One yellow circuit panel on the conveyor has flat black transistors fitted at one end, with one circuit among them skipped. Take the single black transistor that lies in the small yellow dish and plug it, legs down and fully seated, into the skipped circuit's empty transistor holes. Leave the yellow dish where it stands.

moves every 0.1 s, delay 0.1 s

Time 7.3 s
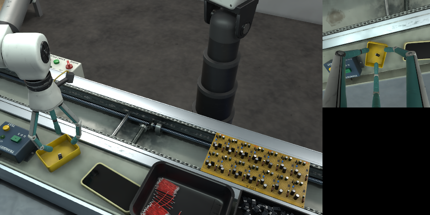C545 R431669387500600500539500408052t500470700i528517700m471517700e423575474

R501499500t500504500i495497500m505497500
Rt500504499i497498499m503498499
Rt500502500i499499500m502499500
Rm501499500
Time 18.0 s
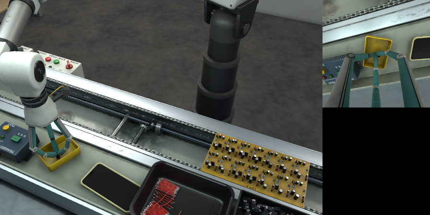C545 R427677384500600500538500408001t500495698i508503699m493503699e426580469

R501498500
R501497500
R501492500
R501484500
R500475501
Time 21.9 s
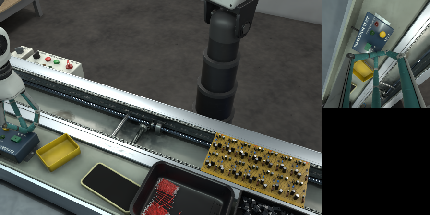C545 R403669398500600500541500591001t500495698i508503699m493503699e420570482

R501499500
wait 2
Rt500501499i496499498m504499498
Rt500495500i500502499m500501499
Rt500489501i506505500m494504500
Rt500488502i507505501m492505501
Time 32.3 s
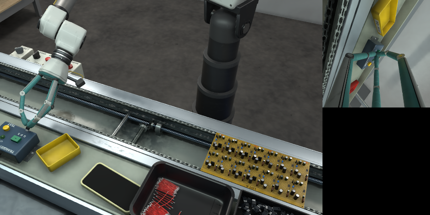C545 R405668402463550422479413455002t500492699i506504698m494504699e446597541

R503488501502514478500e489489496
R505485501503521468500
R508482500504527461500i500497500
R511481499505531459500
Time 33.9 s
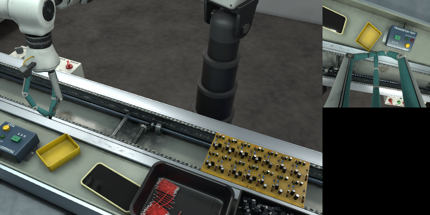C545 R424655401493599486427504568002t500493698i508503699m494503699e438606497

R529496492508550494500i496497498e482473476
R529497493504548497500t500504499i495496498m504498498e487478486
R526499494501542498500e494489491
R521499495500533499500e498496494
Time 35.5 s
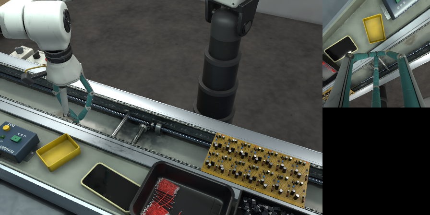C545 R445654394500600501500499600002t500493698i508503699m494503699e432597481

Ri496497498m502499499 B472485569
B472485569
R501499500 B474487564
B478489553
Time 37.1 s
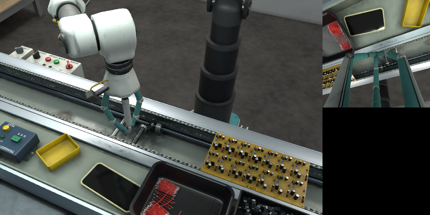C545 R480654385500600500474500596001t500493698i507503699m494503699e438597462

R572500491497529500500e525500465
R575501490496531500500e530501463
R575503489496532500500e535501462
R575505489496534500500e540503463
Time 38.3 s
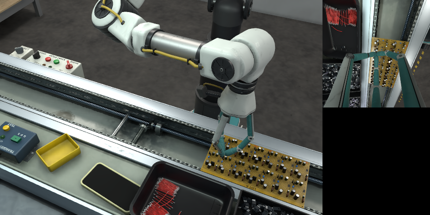C545 R543664373495599489577511563001t500494698i507504699m495503699e474601432

R508516498
hold
hold
hold
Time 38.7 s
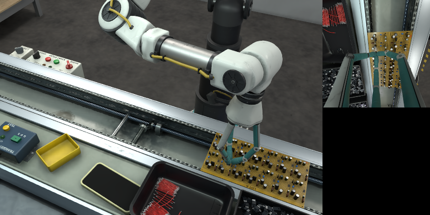C545 R546670371494599488583512554001t500494699i507503699m494503699e477601431

hold
R500502500500500499500
R500505500501500499500
R499508500502500499500
R499509500502500499500
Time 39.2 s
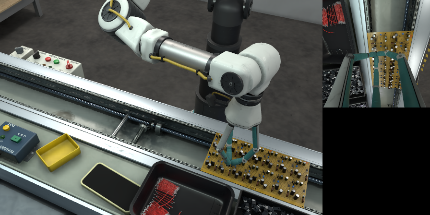C545 R546671371495599488583511554001t500494699i507503699m494503699e477601431

R500508501
R500507501501500500500
R500505501
hold
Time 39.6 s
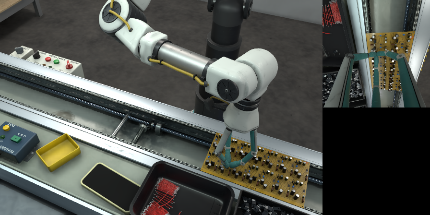C545 R546674372496599490584509554001t500494699i507503699m494503699e477602432

R501501501
hold
R501500501
hold
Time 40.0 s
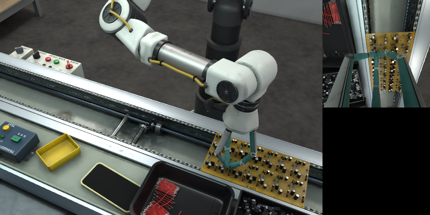C545 R546675372496599490584509554001t500494699i507503699m494503699e477603432

hold
hold
Ri494495497m503497498
R501500500
hold
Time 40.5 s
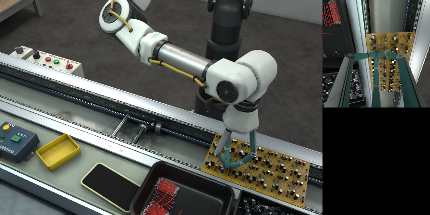C545 R546675372496599490584509554001t500493699i506503699m494503699e477603432

hold
hold
hold
R501501500
hold
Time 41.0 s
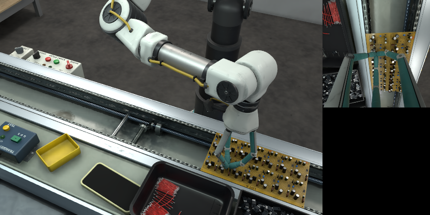C545 R546675372496599490584509554001t500493699i506503699m494503699e477603432

R501500500
Rt500504499i493495497m505497499
R501500501t500505498i492494496m506497498
Rt500506498m507496497
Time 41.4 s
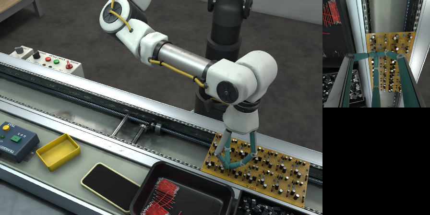C545 R546675372496599490584509554001t500493699i506503699m494503699e477603432

hold
Rm505497498
R501501500m506496497
hold
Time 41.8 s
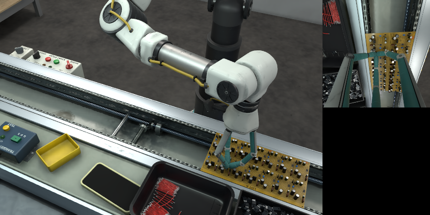C545 R546675372496599490584509554000t500494698i506503698m495503699e477603432

R501500500
Rm506496498
hold
hold
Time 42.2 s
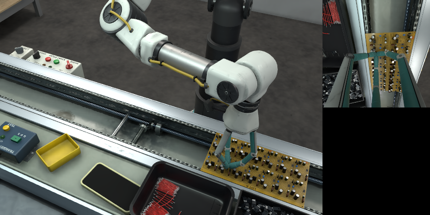C545 R546675372496599490584509554000t500494698i506503698m495503698e477603432

hold
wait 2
R500500501
hold
hold
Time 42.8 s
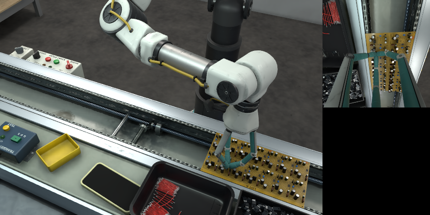C545 R546675372496599490584509554000t500494698i506503698m495503699e477603432

hold
R501501500
hold
hold
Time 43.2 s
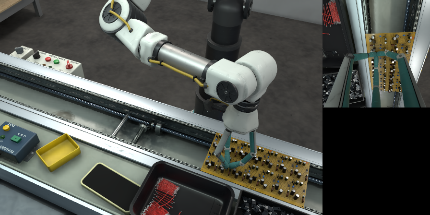C545 R546675372496599490584509554000t500494698i506503698m495503699e477603432

hold
hold
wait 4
R501500501
R501499501
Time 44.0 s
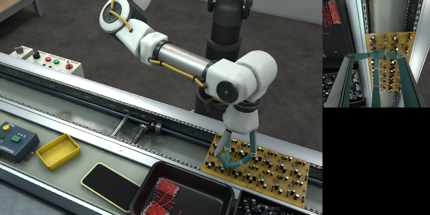C545 R546675372496599490584509554000t500494698i506503698m495503699e477603432

hold
hold
Rt501505498i494494497m504497498
Rt500504499i495495498m502498499
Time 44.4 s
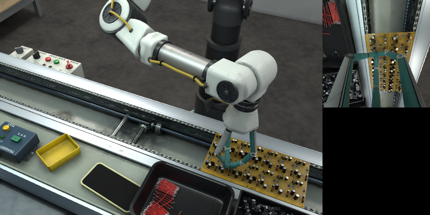C545 R546675372496599490584509554000t500494698i506503698m495503699e477603432

hold
hold
hold
R501500500
hold
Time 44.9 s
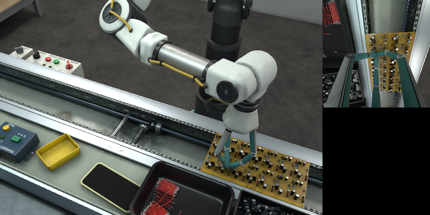C545 R546675372496599490584509554001t500493699i507503699m494503699e477603432

R500501500
R501501500
R500502500
hold
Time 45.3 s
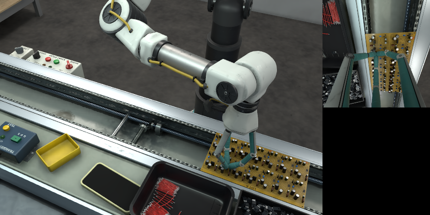C545 R546675372496599490584509554001t500493699i507503699m494503699e477603432

R501501500
R501501500
hold
Rt501505498i494494497m503498499
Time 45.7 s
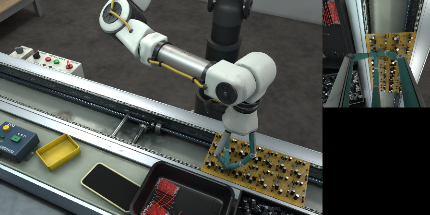C545 R546676372496599490584509554001t500493699i507503699m494503699e477603432

Rt501506497i493494496m504497498
Rt501507497i492493496m506496498
hold
Rm505497498
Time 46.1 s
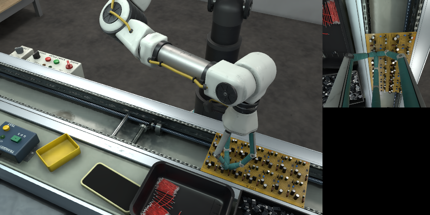C545 R546676372496599490584509554000t500494698i506503698m495502698e477603432

Rt501506498
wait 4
Rt500503499i496497498m502498499
R501499501t500499500i500500501m500500501
R501499500i501500500m499501500
R500498500t500498500i501501500m498501500
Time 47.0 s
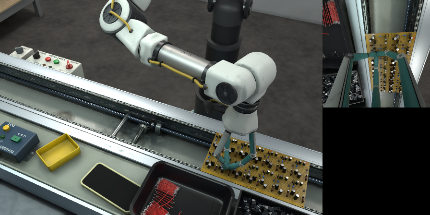C545 R546676372496599490584509554002t500493698i507503699m495502699e477603432

R500498499t500498500i501501499
R500496499m498501500
R500495499
R501494499t500497501
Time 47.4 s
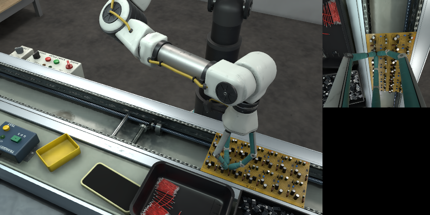C545 R545675371496599490584509554004t500492698i509504698m493504698e477603432

R501493500
R502493500t500499500
Ri501501500m498501500
Rt500499501i502501501m498502501
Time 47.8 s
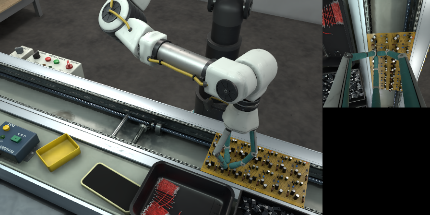C545 R545673371496599490584509554006t500490698i509504698m492504698e477602431

Rt500498501i502501501m498502501
Ri501501501
hold
Rm499500500
R500499501t500504500i496498500m504498500
R499498502
R499497502t500504500i496498500m504498500
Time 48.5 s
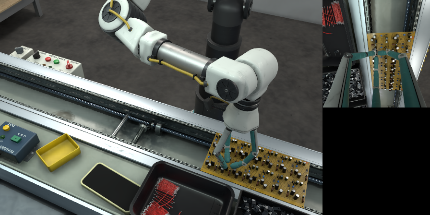C545 R545673371496599490584509554009t500489699i510505699m490505699e477602431

Rt500504500i496498500m504498500
R501499501t500504500i496498500m504498500
R502501500t500505500i496498500m504498500
R502503499t500504499i494497498m505496498
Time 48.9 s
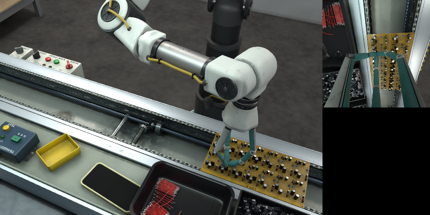C545 R545672371496599490584509554000t500494700i506503700m495503700e476602432

R502503500t500508497i489494495m510493495
R501502500i489493495m511493495
R501501501t500508497
R500501501
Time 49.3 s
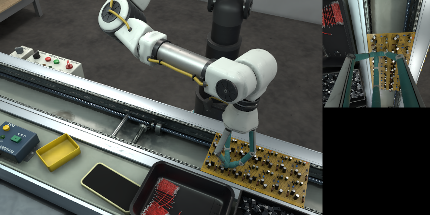C545 R545674371496599490584509554000t500495700i505503700m495503700e477602432

R500501501
R500501501
hold
hold
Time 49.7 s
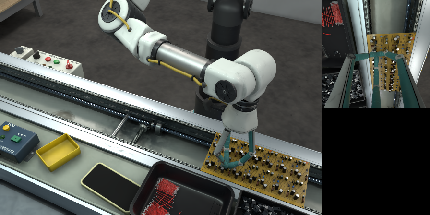C545 R545674371496599490584509554000t500495700i505503700m495503700e476602432

hold
R501488502
R501475505i490494496m510494496
R501459512t500498499i499499498m501499498
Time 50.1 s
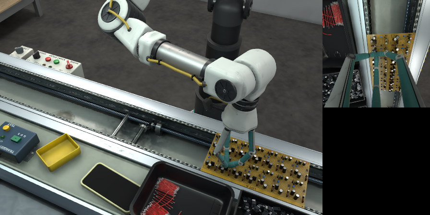C545 R545673372496599490584509554000t500495700i505503700m495503700e476602432

R501449521t500481500i515508500m485508500
R501446530t500471500i525515500m475515500e481475490
R502447538t500474501i524514501m476514501e477465487
R501452545t500487500m486508500e475458486
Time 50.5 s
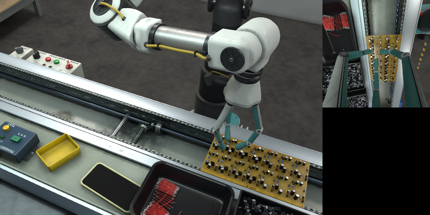C545 R545657378496599489584509554042t500471700i523513700m477513700e472598430

R501457548e476455486
R501468543e481460488
R501478532e488472492
R501488519e494485496
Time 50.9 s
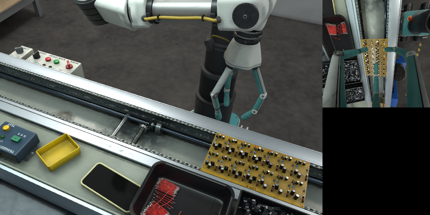C545 R545644393496599489583510554060t500464700i531518700m468518700e464584426

hold
hold
hold
hold
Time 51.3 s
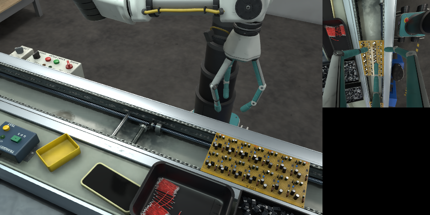C545 R545642396495599490584509554060t500464700i531518700m468518700e463580425

hold
hold
hold
hold
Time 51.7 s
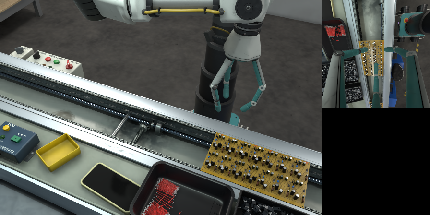C545 R545642396495599490584509554060t500464700i531518700m468518700e463580425

hold
hold
hold
hold
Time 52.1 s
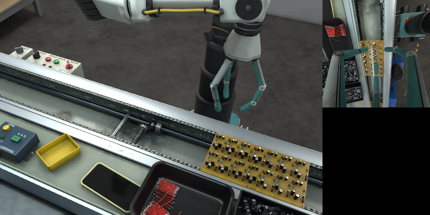C545 R545642396496599490584509554060t500464700i531518700m468518700e463580425

done
